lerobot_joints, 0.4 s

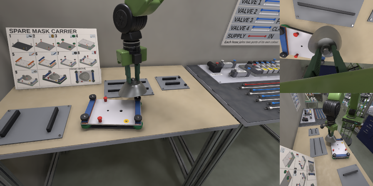R joints 0 39 100 1 47 18, 844 -4 128, -10 1 -100, -33 -95 2, 31. Torso joints 641. Base. Camera 520 410 446, 46 -67 -58, -80 -60 6
{"j1.pos": 0.4, "j2.pos": 38.5, "j3.pos": 99.8, "j4.pos": 0.5, "j5.pos": 47.1, "j6.pos": 18.3, "grip.pos": 30, "t1.pos": 641.0, "forward.pos": 0.0, "left.pos": 0.0, "turn_left.pos": 0.0}

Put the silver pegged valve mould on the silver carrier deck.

{"j1.pos": -5.3, "j2.pos": 37.6, "j3.pos": 100.5, "j4.pos": 1.2, "j5.pos": 43.3, "j6.pos": 52.6, "grip.pos": 0, "t1.pos": 641.2, "forward.pos": -0.1, "left.pos": 0.0, "turn_left.pos": 0.0}
